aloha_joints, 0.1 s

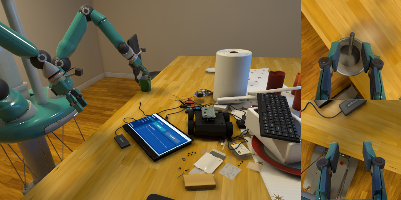R joints -18 13 134 -57 19 44, 442 -104 193, 44 17 -88, 38 -93 0, 40. L joints 33 18 118 -105 25 110, 447 537 135, 37 48 -80, 79 -61 0, 36. Torso joints 505. Camera 1025 -678 557, -38 82 -43, 92 38 -8
[0.582, 0.319, 2.068, -1.841, 0.429, 1.926, 0.37, -0.317, 0.222, 2.340, -0.992, 0.326, 0.762, 0.42, 0.505]

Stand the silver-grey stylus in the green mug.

[0.539, 0.212, 2.112, -1.664, 0.448, 1.765, 0.37, -0.317, 0.223, 2.339, -0.992, 0.326, 0.763, 0.42, 0.505]
